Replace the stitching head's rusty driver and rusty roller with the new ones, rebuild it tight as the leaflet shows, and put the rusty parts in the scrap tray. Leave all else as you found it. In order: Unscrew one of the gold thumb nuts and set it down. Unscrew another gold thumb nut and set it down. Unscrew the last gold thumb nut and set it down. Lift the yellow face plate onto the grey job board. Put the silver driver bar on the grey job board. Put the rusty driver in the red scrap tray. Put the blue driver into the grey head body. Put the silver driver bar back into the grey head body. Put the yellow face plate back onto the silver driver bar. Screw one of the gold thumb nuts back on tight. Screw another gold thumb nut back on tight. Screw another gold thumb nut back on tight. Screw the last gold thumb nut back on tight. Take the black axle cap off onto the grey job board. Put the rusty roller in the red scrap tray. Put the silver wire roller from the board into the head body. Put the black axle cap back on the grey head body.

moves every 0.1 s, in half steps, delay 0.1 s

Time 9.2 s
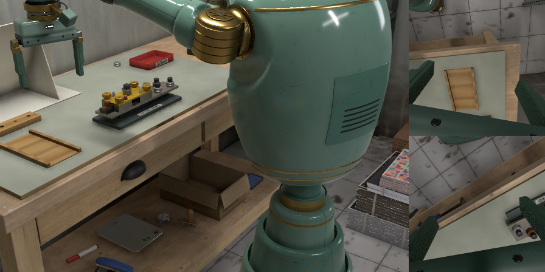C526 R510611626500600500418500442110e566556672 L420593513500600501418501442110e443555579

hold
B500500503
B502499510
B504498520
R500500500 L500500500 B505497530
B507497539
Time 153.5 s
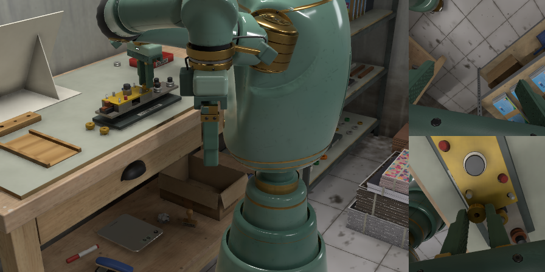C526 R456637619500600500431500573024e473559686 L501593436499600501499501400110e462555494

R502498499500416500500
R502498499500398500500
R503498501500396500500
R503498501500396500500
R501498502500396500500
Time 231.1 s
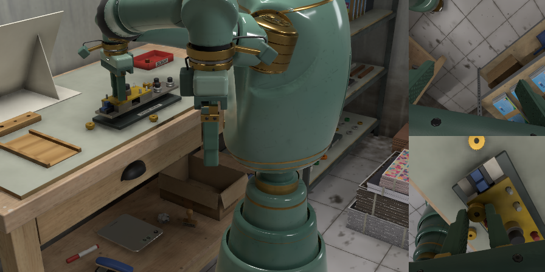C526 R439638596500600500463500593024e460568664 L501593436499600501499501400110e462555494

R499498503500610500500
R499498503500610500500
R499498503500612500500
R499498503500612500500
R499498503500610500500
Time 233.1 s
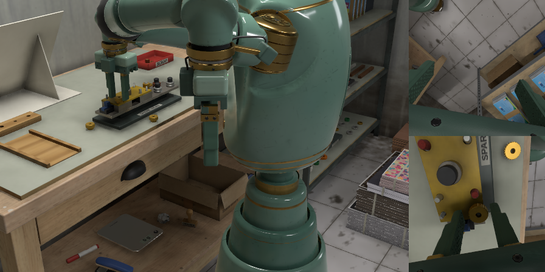C526 R439637596500600500587500451035e460582666 L501593437499600501499501400110e462555494

R498448547500452500500
R495450573501428502500
R494468589501410502500
R494480594500402500500
R498488594502402499500
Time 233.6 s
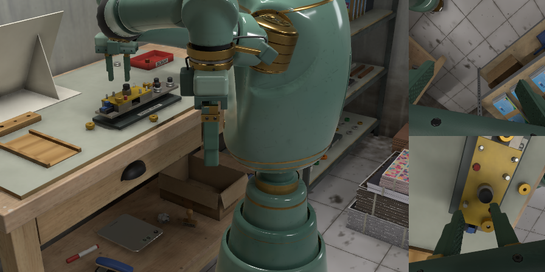C526 R438628614499600500600501509035e468571682 L501593437499600501499501400110e462555494

R505500590502402499500
R513510587502402499500
R518522584501402502500
R521528581501402502500
R524536579502402499500
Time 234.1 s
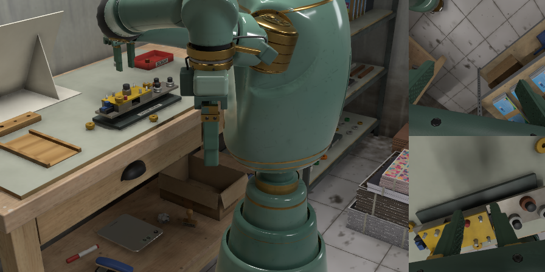C526 R440630638500600499552501585035e483569699 L501593437499600501499501400110e462555494

R526540578502400499500e556500544
R528544577501400502500
R532548576501402502500
R533552575502402499500
R532550571502408499500
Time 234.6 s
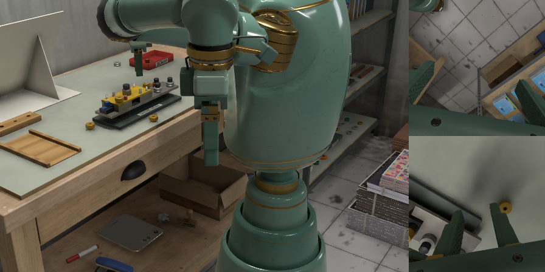C526 R448642659500600500463500593035e499572710 L501593437499600501499501400110e462555494

R522534547500438500500
R510516522500470500500
R503504505500490500500
hold
R502498499
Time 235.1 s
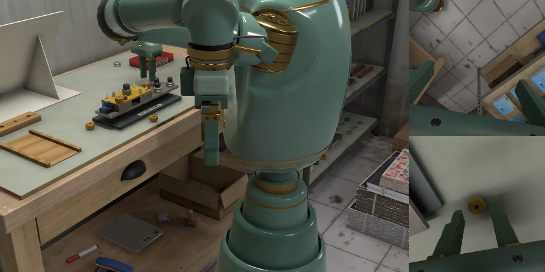C526 R452649667500600500430500571035e505574713 L501593436499600501499501400110e462555494

hold
R500502500
R500520500
R503536501
R503528501
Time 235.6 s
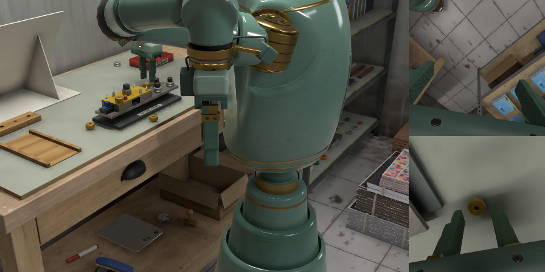C526 R452652667500600500430500572035e504575713 L501593436499600501499501400110e462555494

R500512500
R500502500
hold
R502500499500500500478
hold
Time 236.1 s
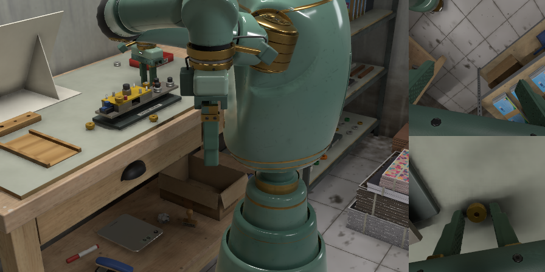C526 R452654667500600500430500571035e504575713 L501593437499600501499501400110e462555494

R500498500
hold
hold
hold
R499470494501488502500
R499442485501470502500
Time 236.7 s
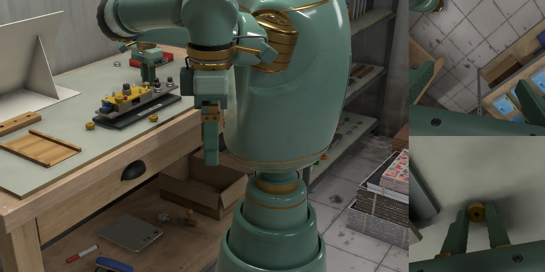C526 R452652667500600500428500569024e504575713 L501593437499600501499501400110e462555494

R496442469500440500500
R492460455501412497500e462470480
R489468450502400499500e458466478
R489468450500400500500
R491468449500398500500
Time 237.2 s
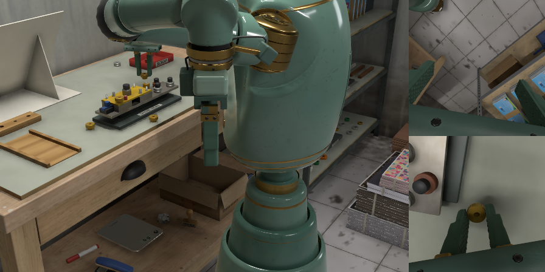C526 R450641656500600500400500499024e496567708 L501593436499600501499501400110e462555494

R491468449500398500500
R490470447500398500500
R490470447500398500500
R491470449500398500500
R491472449500398500500e466466461
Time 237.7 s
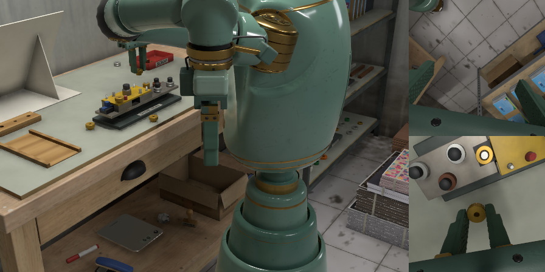C526 R447632641500600501444500417024e486560700 L501593437499600501499501400110e462555494

R489478450500398500500e469466462
R488486448500398500500
R489496445500398500500
R491508449500404500500
R493508468500436500500
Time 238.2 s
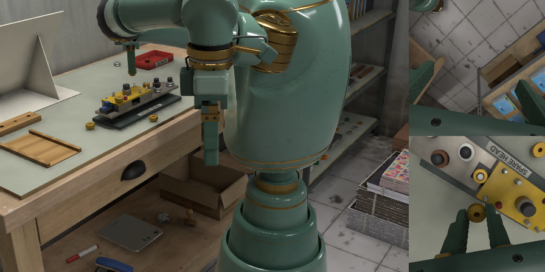C526 R444630627500600500534500406024e476554689 L501593436499600501499501400110e462555494

R498502486500470500500
R500500496
hold
hold
hold
R510510506
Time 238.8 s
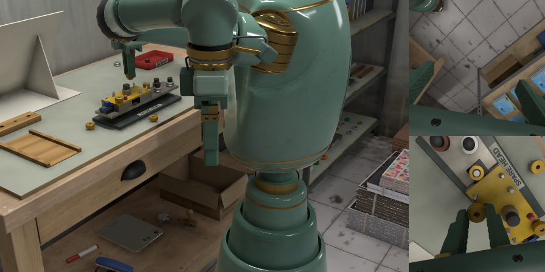C526 R443631625500600500546500411024e475554687 L501593436499600501499501400110e462555494

R519520511
R515520508
R505514502
R500514500
R500516500
